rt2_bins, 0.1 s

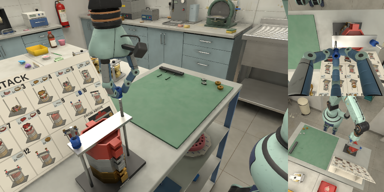R 363 357 257, 0 -1 -100, 51 86 0, 15, tips 0 -15 146, 14 8 146, -13 7 147. Base. Camera 49 588 476, 59 -61 -53, -74 -67 -5

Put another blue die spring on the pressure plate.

0 128 128 127 128 129 129 255 128 128 128 128 128 128 128 128 128 128 128 128
